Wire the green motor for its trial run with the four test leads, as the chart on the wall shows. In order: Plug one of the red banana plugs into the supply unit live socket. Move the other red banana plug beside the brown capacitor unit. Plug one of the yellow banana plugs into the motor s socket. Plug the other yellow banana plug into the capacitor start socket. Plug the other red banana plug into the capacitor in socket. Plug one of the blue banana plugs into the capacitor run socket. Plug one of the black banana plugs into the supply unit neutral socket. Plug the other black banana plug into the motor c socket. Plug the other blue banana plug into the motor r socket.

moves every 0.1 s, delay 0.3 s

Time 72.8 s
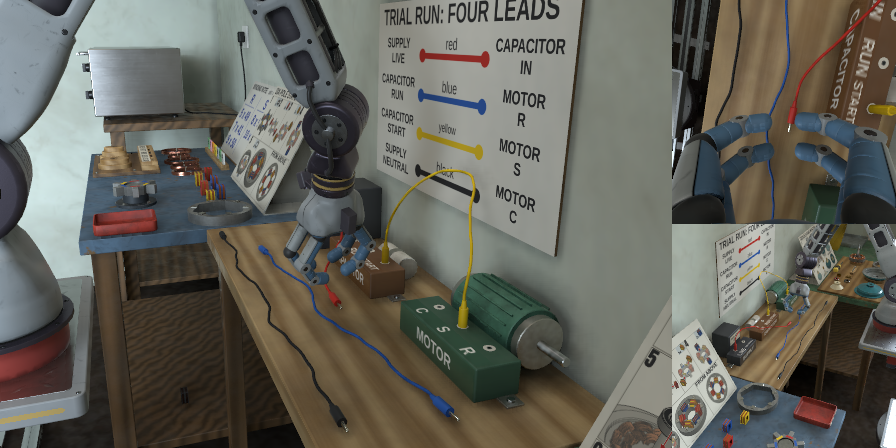C517 R497587467495594533591491539022t518481630i518519630m482519630r482481631e454447428

R500499500503510504500
R500500500
hold
hold
hold
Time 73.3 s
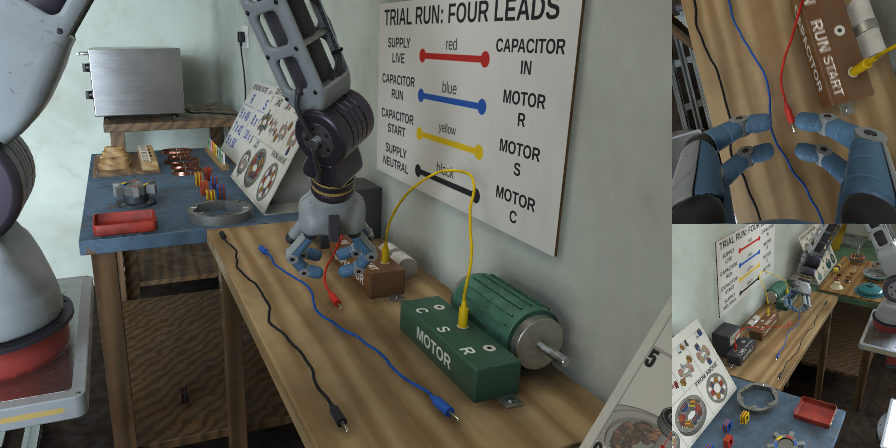C517 R497586467497591542600500507022t518481630i518519630m482519630r482481631e454447425

R500500499 B500501500
hold
R500500498 B501502500
R501500497 B501503500
R502500496 B500505500
R502500495 B499505500
R502501494 B500506500
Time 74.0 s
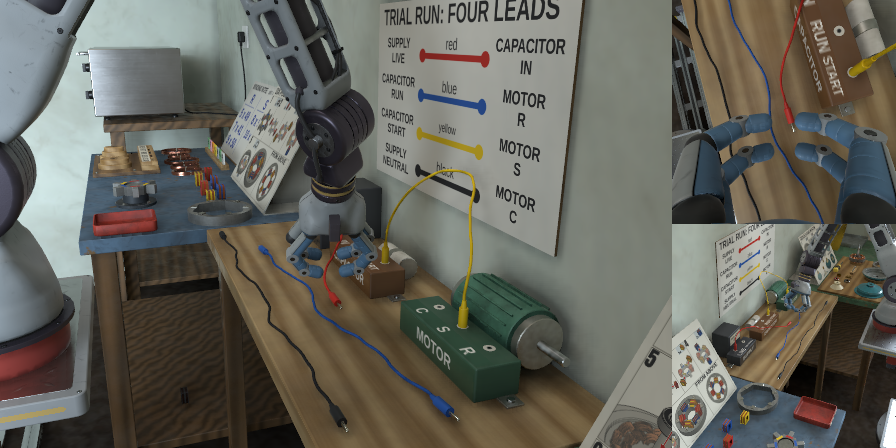C517 R498586467497591542600500508022t518481630i518519630m482519630r482481631e455447425

R502500493 B500507500
R503500492 B500508500
R503499491 B500509500
R504501490 B500510500
R503500490 B500511500
